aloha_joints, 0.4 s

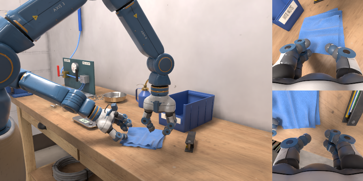R joints 43 30 -24 100 5 34 41, 243 -590 89, 0 0 -100, -31 -95 0, 29, tips 0 -26 116, 15 25 118, -15 26 118. L joints -21 107 53 73 39 -23 -59, 328 -460 38, 15 -81 -57, -93 8 -35, 31, tips 0 29 116, 15 -25 118, -15 -25 117. Torso joints 283. Camera -481 -541 385, 97 4 -23, 4 -100 0
[-0.359, 1.875, 0.924, 1.271, 0.684, -0.407, -1.031, 0.27, 0.000, 0.029, 0.116, 0.015, -0.025, 0.118, -0.015, -0.025, 0.117, 0.758, 0.527, -0.427, 1.746, 0.089, 0.593, 0.723, 0.26, 0.000, -0.026, 0.116, 0.015, 0.025, 0.118, -0.015, 0.026, 0.118, 0.283]

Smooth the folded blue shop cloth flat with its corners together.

[-0.255, 1.812, 0.930, 1.461, 0.627, -0.483, -0.987, 0.26, 0.000, 0.028, 0.116, 0.015, -0.025, 0.118, -0.015, -0.025, 0.117, 0.758, 0.527, -0.427, 1.746, 0.089, 0.594, 0.723, 0.26, 0.000, -0.027, 0.116, 0.015, 0.024, 0.118, -0.015, 0.026, 0.118, 0.283]
